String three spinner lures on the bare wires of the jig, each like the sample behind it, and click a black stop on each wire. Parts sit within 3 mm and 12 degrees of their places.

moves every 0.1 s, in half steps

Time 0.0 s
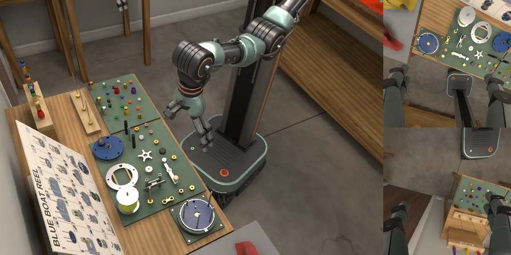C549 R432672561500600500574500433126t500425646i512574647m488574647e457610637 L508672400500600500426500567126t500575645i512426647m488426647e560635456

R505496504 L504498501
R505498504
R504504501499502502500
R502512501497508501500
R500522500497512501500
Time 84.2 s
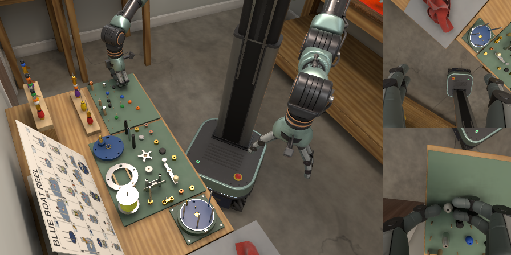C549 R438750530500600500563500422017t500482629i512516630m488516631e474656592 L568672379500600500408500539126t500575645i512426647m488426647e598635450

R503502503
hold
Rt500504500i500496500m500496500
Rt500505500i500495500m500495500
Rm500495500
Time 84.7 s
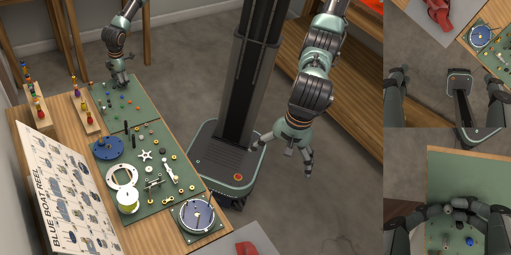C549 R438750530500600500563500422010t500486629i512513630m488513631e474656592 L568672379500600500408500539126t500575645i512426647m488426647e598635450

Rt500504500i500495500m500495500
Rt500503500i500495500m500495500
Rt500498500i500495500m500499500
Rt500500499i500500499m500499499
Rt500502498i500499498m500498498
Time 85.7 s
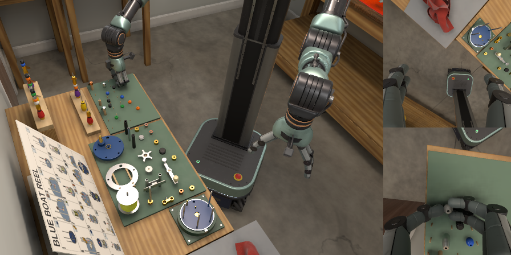C549 R438750530500600500563500422005t500487629i512509630m488509630e474656592 L568672379500600500408500539126t500575645i512426647m488426647e598635450

R500498500
Ri500498499
hold
hold
R501478498t500502499
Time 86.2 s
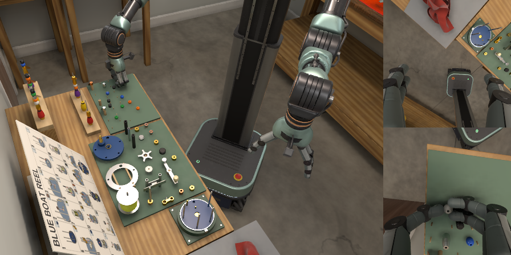C549 R438750530500600500563500422005t500487629i512509630m488509630e474656592 L568672379500600500408500539126t500575645i512426647m488426647e598635450

R499456492
R492440469
R486436443
R480432419t500503499
R477434408m500498499
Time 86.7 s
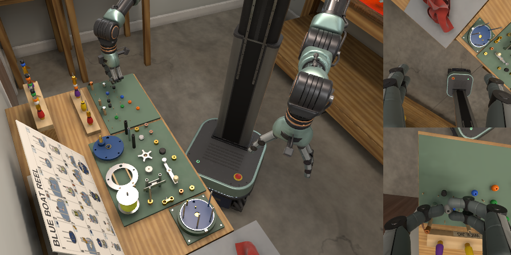C549 R434735517500600500563500422005t500488629i512509630m488509630e469654587 L568672379500600500408500539126t500575645i512426647m488426647e598635450

R478440407
R478440407
R476440405
R478442407
R476444402
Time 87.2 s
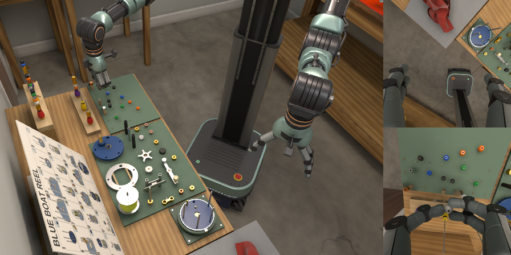C549 R427720491500600500563500422004t500488629i512509630m488509630e468659563 L568672379500600500408500539126t500575645i512426647m488426647e598635450

R476450402
R476462402
R478476409
R485490429
R490496451
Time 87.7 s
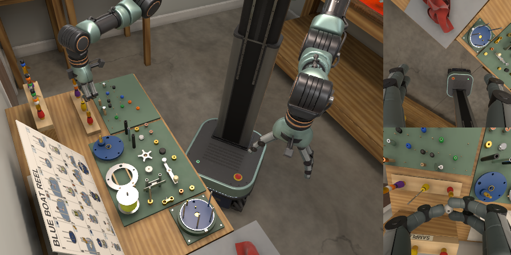C549 R421714468500600500563500422004t500488629i512509630m488509630e468654535 L568672379500600500408500539126t500575645i512426647m488426647e598635450

R496498478
R498500496
hold
hold
hold
